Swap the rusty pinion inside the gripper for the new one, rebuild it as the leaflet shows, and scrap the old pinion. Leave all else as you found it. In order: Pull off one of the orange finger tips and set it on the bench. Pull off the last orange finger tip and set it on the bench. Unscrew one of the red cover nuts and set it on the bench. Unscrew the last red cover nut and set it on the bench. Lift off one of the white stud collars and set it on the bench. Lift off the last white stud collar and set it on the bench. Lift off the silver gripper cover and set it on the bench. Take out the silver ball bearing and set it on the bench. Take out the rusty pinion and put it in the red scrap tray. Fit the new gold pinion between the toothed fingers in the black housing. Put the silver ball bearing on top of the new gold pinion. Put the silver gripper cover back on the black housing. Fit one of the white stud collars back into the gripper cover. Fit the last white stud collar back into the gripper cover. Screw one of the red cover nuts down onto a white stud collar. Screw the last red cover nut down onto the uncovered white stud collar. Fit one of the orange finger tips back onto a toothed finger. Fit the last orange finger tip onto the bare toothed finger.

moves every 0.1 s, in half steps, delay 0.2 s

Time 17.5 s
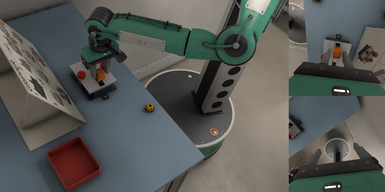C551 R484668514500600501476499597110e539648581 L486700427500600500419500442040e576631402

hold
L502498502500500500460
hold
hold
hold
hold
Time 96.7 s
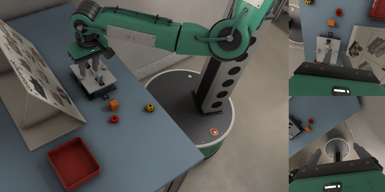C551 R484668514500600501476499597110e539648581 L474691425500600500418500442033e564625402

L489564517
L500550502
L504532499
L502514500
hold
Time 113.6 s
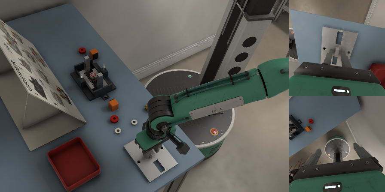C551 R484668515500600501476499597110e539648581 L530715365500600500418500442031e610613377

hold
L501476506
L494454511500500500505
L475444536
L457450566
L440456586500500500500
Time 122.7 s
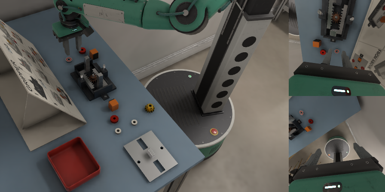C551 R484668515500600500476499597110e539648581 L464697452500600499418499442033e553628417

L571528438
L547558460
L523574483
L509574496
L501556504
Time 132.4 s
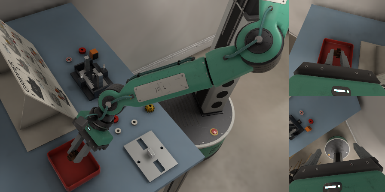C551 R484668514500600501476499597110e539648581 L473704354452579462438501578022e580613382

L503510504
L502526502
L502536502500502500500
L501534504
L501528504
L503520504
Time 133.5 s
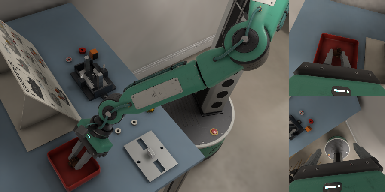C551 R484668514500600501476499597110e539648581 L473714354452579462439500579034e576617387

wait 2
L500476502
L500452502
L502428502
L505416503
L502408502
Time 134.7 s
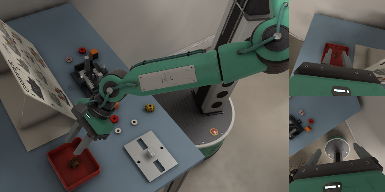C551 R484668514500600501476499597110e539648581 L473686354452579462439500579034e586602374

L539448539519476502500
L565480566535456501500
L578518580538444498500
L578540580532442495500
L580556581529440494500
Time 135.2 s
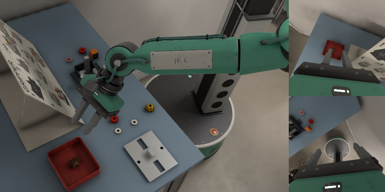C551 R484668514500600501476499597110e539648581 L483672363459585466424488564034e594597369

L580560581527442492500
L578558580527442492500
L578554580527442492500
L580554581527442494500
L576554582527444494500
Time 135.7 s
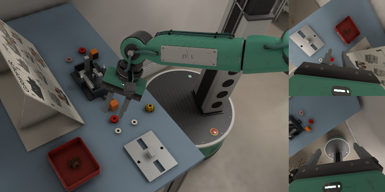C551 R484668514500600501476499597110e539648581 L503686382481594473402484512034e599605373

L576554580527444492500
L576552580527442492500
L568548574523448493500e526522515
L559542565522456495500
L540534545514470497500
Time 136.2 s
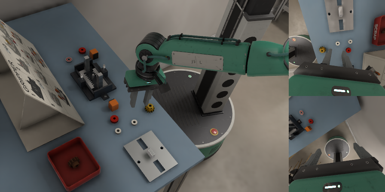C551 R484668514500600501476499597110e539648581 L523701402497600491409493459034e607613377

L521526524508484498500
L508514511
hold
L502500502500500500500
L502498502
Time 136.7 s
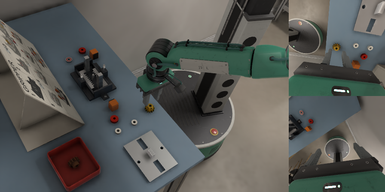C551 R484668514500600501476499597110e539648581 L530708410500600500418500442034e610615379

hold
hold
hold
L502516502
L504534501
L506538501
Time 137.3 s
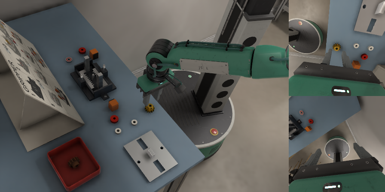C551 R484668514500600501476499597110e539648581 L530708410500600500418500442034e610616379

L504528499
L502514502
hold
hold
L500496502500500500466
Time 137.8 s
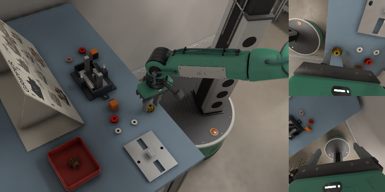C551 R484668514500600501476499597110e539648581 L531716410500600500418500442034e609618382

hold
hold
hold
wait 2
L499478504
L491458508
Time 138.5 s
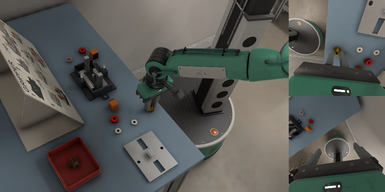C551 R484668514500600501476499597110e539648581 L531716410500600500418500442019e609618382

L463444520
L436442536500498500500
L418444546
L410446547
L408450550500498500500
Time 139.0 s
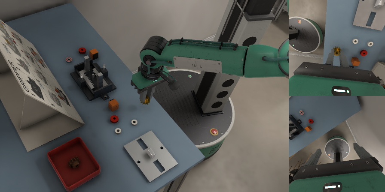C551 R484668514500600501476499597110e539648581 L522704415500600500419500442019e602619382

L410450547
L410454549
L406460550
L405476553498498500500
L406496548
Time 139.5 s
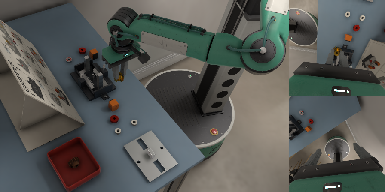C551 R484668514500600501476499597110e539648581 L498692427500600500419500441019e580624392

L430528537500498502500
L460552523
L488554511
L498536502
L504518501
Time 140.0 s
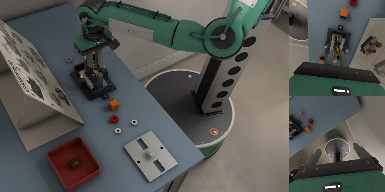C551 R483668515500600501476499597110e539648581 L479698436500600500420500440019e566628404

hold
hold
hold
hold
hold
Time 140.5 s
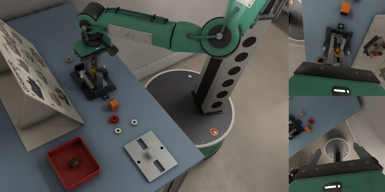C551 R484668515500600501476499597110e539648581 L480702436500600500420500440019e566629405

hold
L502500500
L502504500
L500506502
L500508502500498498500
L502508502
L502508502
L502508502
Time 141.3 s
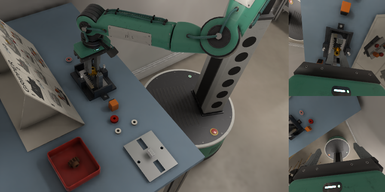C551 R484668515500600501476499597110e539648581 L480704436501600500421501439019e566629406

L502508502
L502508502
L500508502
L500510502
L502508502
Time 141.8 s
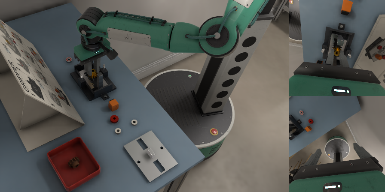C551 R484668515500600501476499597110e539648581 L480707436501600500421501439019e565630407

L502508500498500502500
L502508500
L500508502
L500508502
L500508502
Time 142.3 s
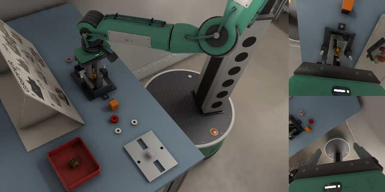C551 R484668515500600501476499597110e539648581 L480710436500600500421500439019e565631408

L500508502
L502508502
L502508500
L502506502
L500502502
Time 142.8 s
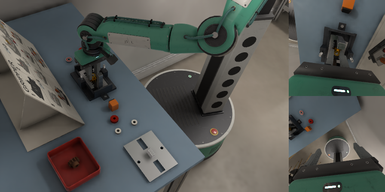C551 R484668515500600501476499597110e539648581 L480712436500600500421500439019e565631409

hold
hold
L500500502500500500514
hold
L502498502
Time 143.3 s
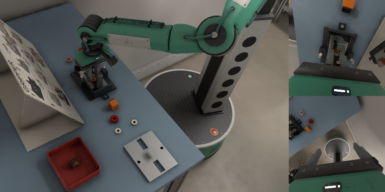C551 R484668515500600501476499597110e539648581 L480713436500600500421500439033e565631410

hold
L504486499
L502468502
L500446502
L497428505
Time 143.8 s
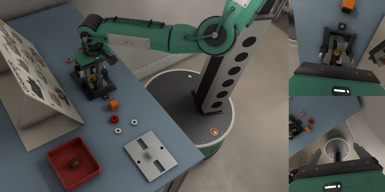C551 R484668515500600501476499597110e539648581 L480710436500600500421500439033e565631408

L485424515500500500503
L465432536500502500500
L445456559
L429484570500504500500
L427516572
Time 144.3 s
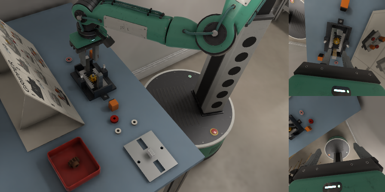C551 R484668514500600501476499597110e539648581 L473695443500600500420500440036e559627409

L432546567500502500500
L446564556500502500500
L460568541
L477560525
L489546515
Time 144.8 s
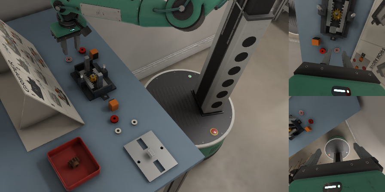C551 R484668515500600501476499597110e539648581 L457706458501600500419501442036e542626431

L497528507
L500510502
hold
hold
hold
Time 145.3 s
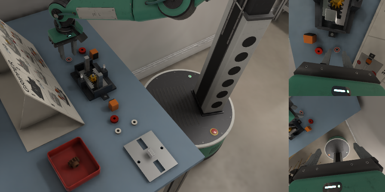C551 R484668515500600501476499597110e539648581 L455713460500600500419500442036e539626437

hold
hold
L504498499
hold
L504498499
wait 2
L504512499500502500500
L504524499
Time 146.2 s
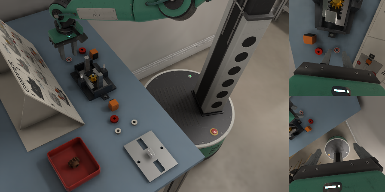C551 R484668515500600500476499597110e539648581 L455713460500600500419500442036e540626437

L502526500
L502518500
L502510502
hold
hold
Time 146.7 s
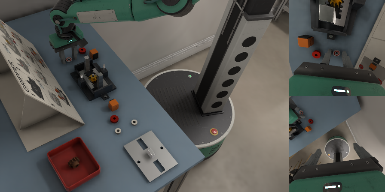C551 R484668515500600500476499597110e539648581 L455719460500600500418500442036e538626441

L504496499498500500464
hold
L502498500500500500500
L502498500
hold
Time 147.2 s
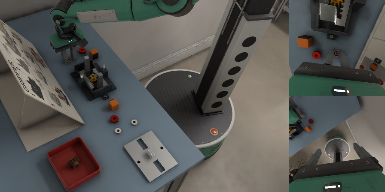C551 R484668515500600500476499597110e539648581 L455719460500600500418500442022e538626441

hold
L504478499
L505456497
L516432487
L530416475e533500422
L540404465
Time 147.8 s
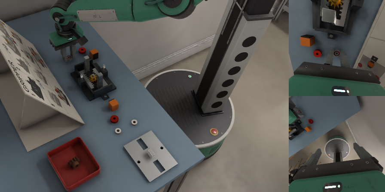C551 R484668515500600500476500597110e539648581 L455713459500600500418500442022e541627434

L547408460
L560438447
L574472433
L579494428
L574506432
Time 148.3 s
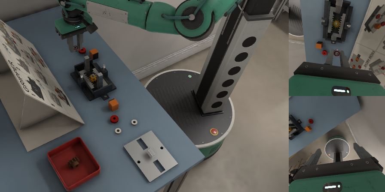C551 R484668515500600500476499597110e539649581 L467694448500600500418500442022e556627412

L552532454
L523554483
L506554499
L500538502
L502518502
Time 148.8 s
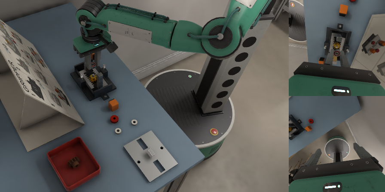C551 R484668514500600501476499597110e539649581 L480701436500600500418501442022e566629405

hold
hold
hold
hold
hold
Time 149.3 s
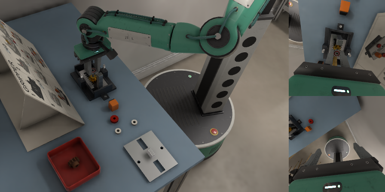C551 R484668514500600501476499597110e539649581 L480705436500600500418500442022e566630406

hold
hold
hold
L502502502
L502506502
L502510502
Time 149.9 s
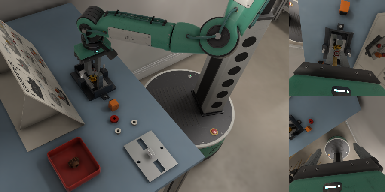C551 R484668515500600501476499597110e539649581 L480705436500600500418500442022e566630406

L502510500
L502510500
L502508502
L502508502
L502510502
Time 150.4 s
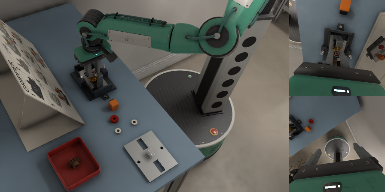C551 R484668515500600501476499597110e539649581 L480708436500600500418500442022e566630407

L502510502
L502508502
L500504500
hold
hold
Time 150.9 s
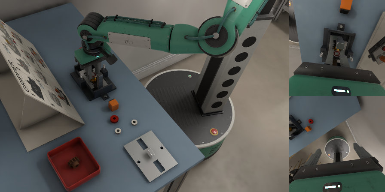C551 R484668515500600501476499597110e539649581 L480711436500600500418500442022e565631408

hold
L502498502500500500514
hold
hold
hold
L502486502
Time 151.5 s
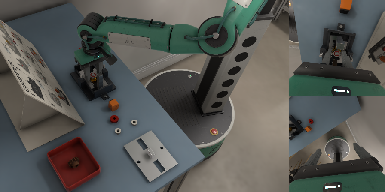C551 R484668515500600501476499597110e539649581 L480711436500600500418500442036e565631408

L502466502
L504442497
L510424490
L524428470500500500494
L547448439
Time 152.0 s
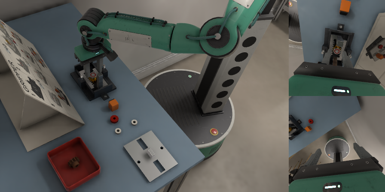C551 R484668515500600501476499597110e539649581 L480703435500600500418500442036e567629404

L564474415
L573494407
L573508407e568470445
L572516405500498500500
L571518408
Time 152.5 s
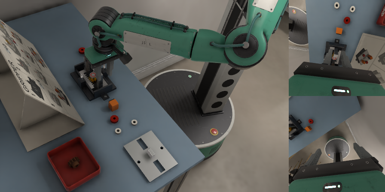C551 R484668514500600501476499597110e539649581 L494694417500600500418500442030e583622388

L571520408
L571520408
L572520405
L573520407
L571518408
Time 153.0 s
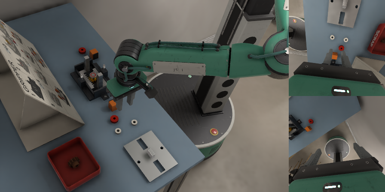C551 R484668514500600501476499597110e539648581 L511700392500600500419500442030e600613378

L567518412
L563516421
L549516439
L529516463
L515514485
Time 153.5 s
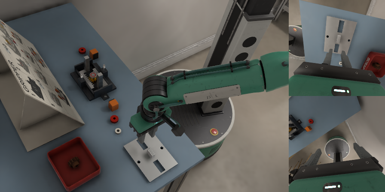C551 R484668514500600501476499597110e539648581 L528705369500600500419500442030e611606373

L507508496
hold
hold
hold
hold
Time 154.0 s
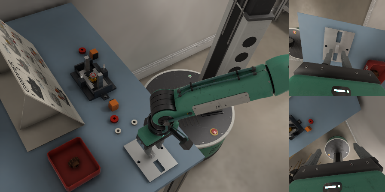C551 R484668514500600501476499597110e539648581 L531708365500600500419500442030e611606373

hold
L500496502
L499496504
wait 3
L500508502
L500520502
L501530504
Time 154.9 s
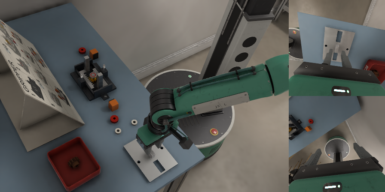C551 R484668514500600501476499597110e539648581 L530708365500600500419500442030e611607373

L500530502
L500526502
L500518502
hold
hold
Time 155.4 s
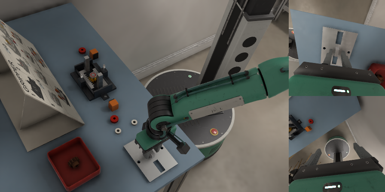C551 R484668514500600501476499597110e539648581 L530716365500600500419500442030e608611376

hold
L503498504500502500470
hold
hold
hold
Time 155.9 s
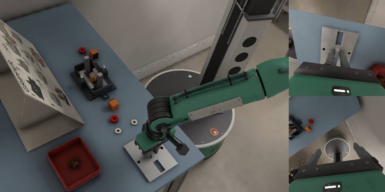C551 R484668514500600501476499597110e539648581 L530717365500600500418500442013e608611376

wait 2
L497474507
L491452514
L470442541
L450444572
L436448593
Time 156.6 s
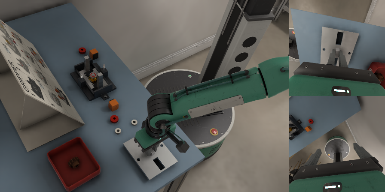C551 R484668514500600501476499597110e539648581 L529711367500600500418500442013e609609375

L432452596
L432454596
L432456596
L434456595
L431458598
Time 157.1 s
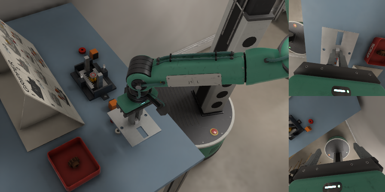C551 R484668515500600501476499597110e539648581 L512699390500600500418500442013e598614379

L431464598
L429472603
L429482603
L431488600
L436490593
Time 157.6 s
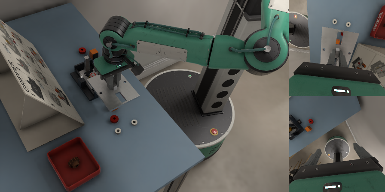C551 R484668514500600501476499597110e539648581 L494691416500600500418500442013e580622390

L444492583
L461500559
L478506533
L493506514
R502498502
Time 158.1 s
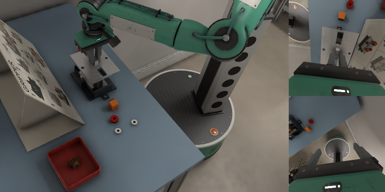C551 R484668515500600501476499597110e539648581 L480691436501600500418500442013e566626402

hold
hold
hold
hold
hold
hold
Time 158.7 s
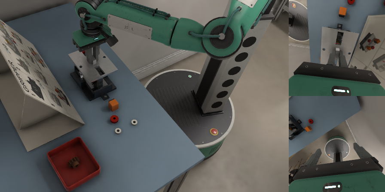C551 R484668515500600501476499597110e539648581 L479692437500600500418500442013e566627402

L502500502
L501504504
L501508504
L501508504
L502508502
L502508502
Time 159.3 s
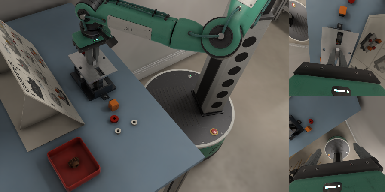C551 R484668515500600501476499597110e539648581 L479694437500600500418500442013e566627403

L502508502
L502508502
L502506502
L502506502
L502508502
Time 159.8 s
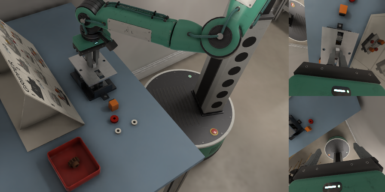C551 R484668515500600501476499597110e539648581 L479697437500600500418500442013e566628404

L502508502
L502508502
L502506502
L502508502
L502508502
